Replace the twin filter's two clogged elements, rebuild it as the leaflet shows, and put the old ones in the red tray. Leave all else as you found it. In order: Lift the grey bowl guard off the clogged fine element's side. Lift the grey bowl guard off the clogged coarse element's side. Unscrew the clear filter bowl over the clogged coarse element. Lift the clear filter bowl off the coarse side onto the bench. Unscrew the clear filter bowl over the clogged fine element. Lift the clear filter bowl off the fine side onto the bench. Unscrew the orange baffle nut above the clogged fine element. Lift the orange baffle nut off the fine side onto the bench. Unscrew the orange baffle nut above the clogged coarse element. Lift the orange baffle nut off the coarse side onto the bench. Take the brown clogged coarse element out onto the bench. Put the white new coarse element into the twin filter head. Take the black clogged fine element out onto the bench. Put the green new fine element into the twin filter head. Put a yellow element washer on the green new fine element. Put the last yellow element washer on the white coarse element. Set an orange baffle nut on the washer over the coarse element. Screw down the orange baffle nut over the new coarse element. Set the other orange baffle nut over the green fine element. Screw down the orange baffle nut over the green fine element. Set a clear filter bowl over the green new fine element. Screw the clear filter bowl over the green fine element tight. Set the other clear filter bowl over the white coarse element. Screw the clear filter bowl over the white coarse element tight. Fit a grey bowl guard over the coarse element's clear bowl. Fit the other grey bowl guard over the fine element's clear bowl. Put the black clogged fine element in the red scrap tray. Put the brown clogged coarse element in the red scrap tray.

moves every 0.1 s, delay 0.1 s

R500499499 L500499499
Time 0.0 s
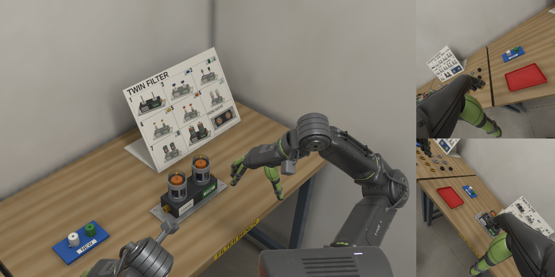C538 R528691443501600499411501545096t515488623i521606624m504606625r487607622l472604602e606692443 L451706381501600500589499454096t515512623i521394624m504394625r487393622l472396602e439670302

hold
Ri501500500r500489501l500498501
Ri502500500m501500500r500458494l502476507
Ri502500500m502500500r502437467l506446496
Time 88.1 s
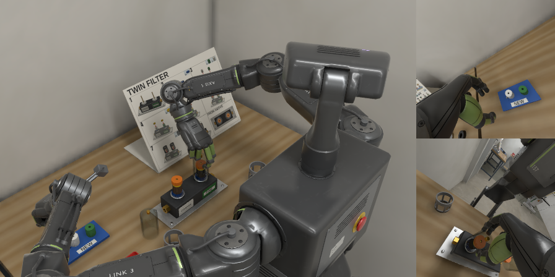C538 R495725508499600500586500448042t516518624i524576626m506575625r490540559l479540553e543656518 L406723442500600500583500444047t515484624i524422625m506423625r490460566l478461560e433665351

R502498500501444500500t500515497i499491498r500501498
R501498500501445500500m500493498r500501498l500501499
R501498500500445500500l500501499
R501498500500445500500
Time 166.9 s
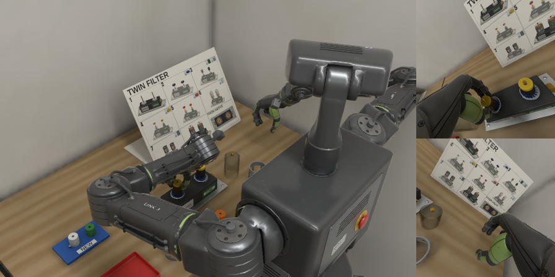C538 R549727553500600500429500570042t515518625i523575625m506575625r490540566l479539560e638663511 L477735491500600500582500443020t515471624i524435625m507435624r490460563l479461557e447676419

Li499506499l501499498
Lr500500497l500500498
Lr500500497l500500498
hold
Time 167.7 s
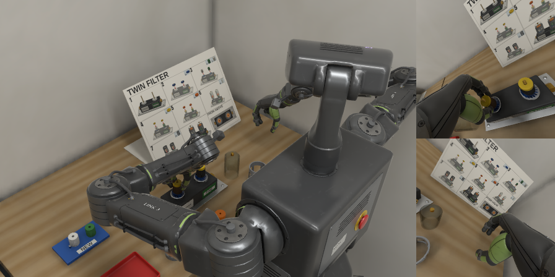C538 R549727553500600500429500570042t515518625i523575625m506575625r490540566l479539560e638663511 L477735491500600500582500443020t515471624i524435625m506436625r491459557l479459552e447676419

L500483498e499489502
L500475498e498484502
L500471498i499507498r500498499
L499472498
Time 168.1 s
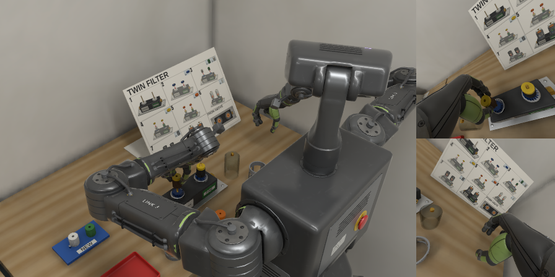C538 R549727553500600500429500570042t515518625i523575625m506575625r490540566l479539560e639663511 L477726491500600500582500443020t515471624i524435625m506436625r490458556l478458551e446671420

L487478497
L473486496
L464504495
L462522494
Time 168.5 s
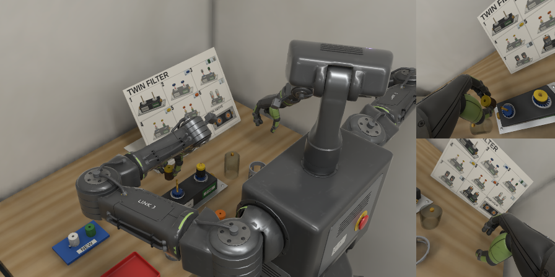C538 R549727553500600500429500570042t515518625i523575625m506575625r490540566l479539560e638663511 L466723490500600500582500443020t515471624i524436625m506436625r490457556l478458551e442668414

L463535494e492514482
L466539495e494515484
R501499499 L469540495e496517486
L469540495e498520487
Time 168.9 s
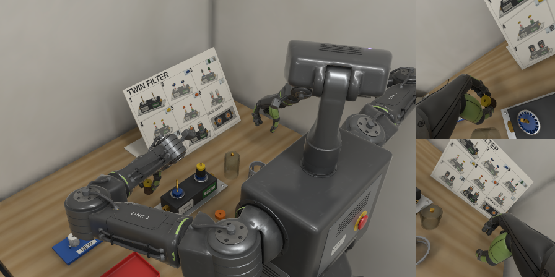C538 R549727553500600500429500570042t515518625i523575625m506575625r490540566l479539560e639663511 L451740488500600500582500443020t515471624i524436625m506436625r490457556l478458551e439675406

L473538496e500518491
L479535496e502516495
L489525497
L497513498
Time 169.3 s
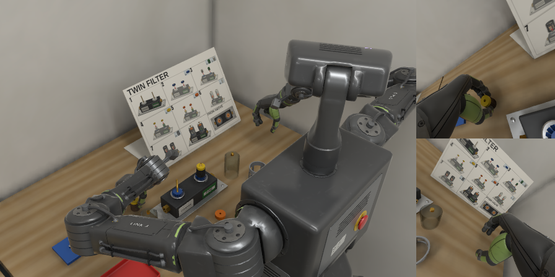C538 R549727553500600500429500570042t515518625i523575625m506575625r490540566l479539560e639663511 L444752487500600500582500443020t515471624i524436625m506436625r490457556l478458551e439681403

L500505499t500489497
hold
hold
hold
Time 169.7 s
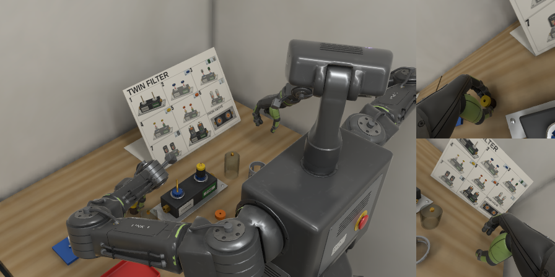C538 R549727553500600500429500570042t515518625i523575625m506575625r490540566l479539560e639663511 L444754487500600500582500443020t514471624i523436625m506436625r490457556l478458551e439682403

L500499499t500491498i499505499m500504499
Lt500496500i500502500m500502500
Lt500501500i500499500m500499500
Lt500503500i500497500m500497500
L501499498t500504500i500495500m500495500
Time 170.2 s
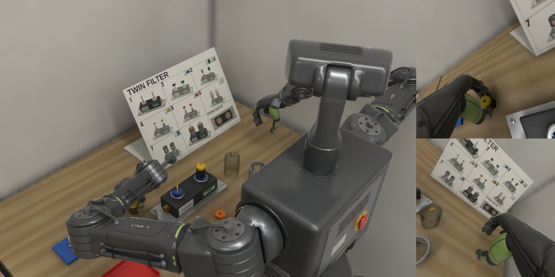C538 R549727553500600500429500570042t515518625i523575625m506575625r490540566l479539560e638663511 L444754487500600500582500443024t514473624i524434625m506434625r490457556l478458551e439682403

Lt501507500i500493500m500493500r500500503l500500502
Lt501505500r500502506l500501503
Lr500501504l500501504
Lr500502505
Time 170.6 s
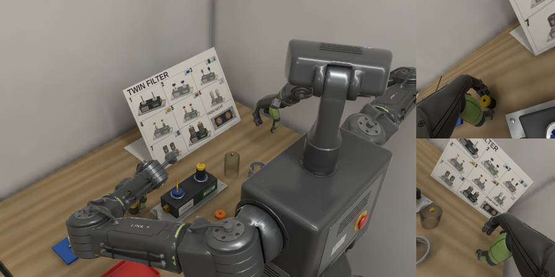C538 R549727553500600500429500570042t515518625i523575625m506575625r490540566l479539560e639663511 L444754487500600500582500443036t515479624i524428625m506428625r490458560l478459554e439682403

Lm501500500r500501504l501502504
L500498499t500506500i500494500m501494500r500502503
L500495499t500508500i500491500m500491500r500500502l501501503
L500491499r500500502
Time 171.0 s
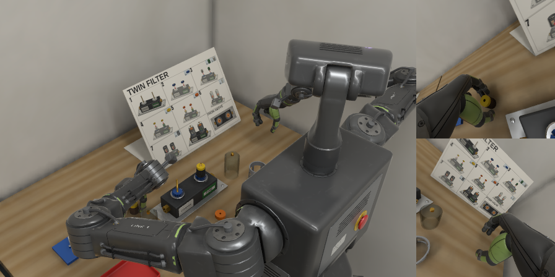C538 R549727553500600500429500570042t515518625i523575625m506575625r490540566l479539560e639663511 L444753487500600500582500443047t515484624i524422625m506422625r490460565l479461558e439682403

L500487499l500500501
L498484497m500499500
L489480489
L478479480e488484477
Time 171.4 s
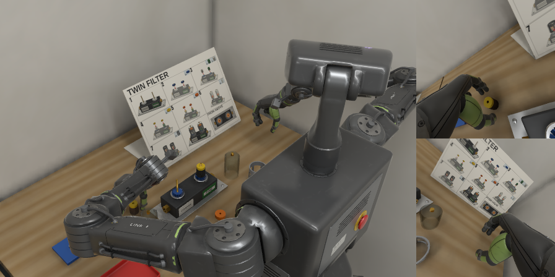C538 R549727553500600500429500570042t515518625i523575625m506575625r490540566l479539560e639663511 L443748487500600500582500443053t515487624i524419625m506419625r490460566l479461559e437679400

L467484471e487485468
L461492465e489491463
L458497463e491493460
L457498463e493492460
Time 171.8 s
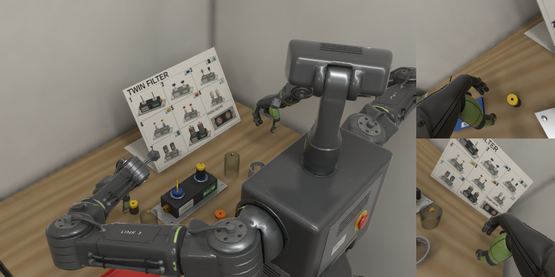C538 R549727553500600500429500570042t515518625i523575625m506575625r490540566l479539560e639663511 L428742474500600500582500443054t515487624i524419625m506419625r490460566l479461559e432674385

L458497464
L459498465
L466503470
L474509477
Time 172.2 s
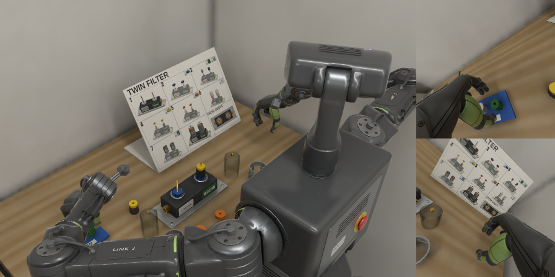C538 R549727553500600500429500570042t515518625i523575625m506575625r490540566l479539560e639663511 L411742460500600500582500443054t515487624i524419625m506419625r490460566l479461559e431672370

L486507487
hold
L500499499
hold
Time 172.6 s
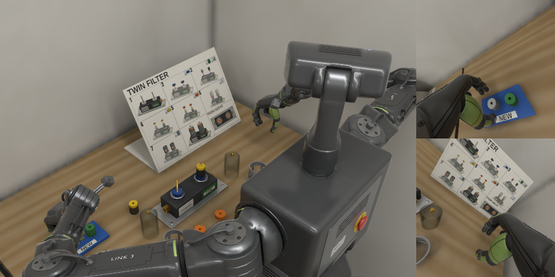C538 R549727553500600500429500570042t515518625i523575625m506575625r490540566l479539560e639663511 L405745455500600500582500443054t515487624i524419625m506419625r490460566l479461559e431673367

L500500499t500493500i500506500m500506500
L500505499t500487500i500512500m500512500
L500510499i500512500m500512500
L500513499t500490500i500512500m500512500
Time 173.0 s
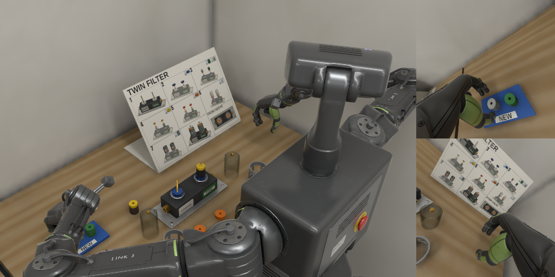C538 R549727553500600500429500570042t515518625i523575625m506575625r490540566l479539560e639663511 L405747455500600500582500443032t515477624i524429625m506429625r490460566l479461559e431674368

L501513499t500493500i500505500m500505500e500502506
L501509499t500498500i500505500m500505500e500501505
L500504499i500502500m500501500
L500503499t501495499i499504499m500503499r500500499l500500499
